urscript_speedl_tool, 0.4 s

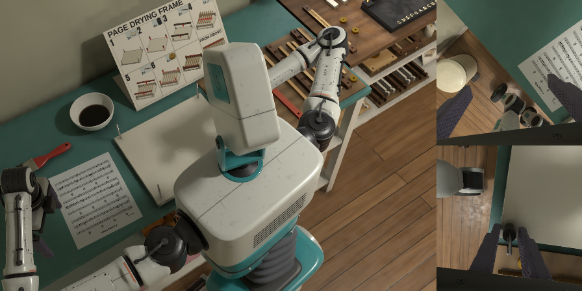R 53 1391 903, 0 100 0, -56 0 83, 30. L -458 1224 542, 0 100 0, -2 0 100, 128. Base. Camera 1438, -1 84 55, 100 2 0

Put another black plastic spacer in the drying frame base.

speedl(in_tool([0.000, 0.000, -0.019, 0.00, 0.00, 0.00]), a=5) # right
rq_move(184) # right
speedl(in_tool([0.000, 0.000, 0.000, 0.00, 0.00, 0.00]), a=5) # left
rq_move(0) # left
set_base([0.000, 0.000, 0.000])
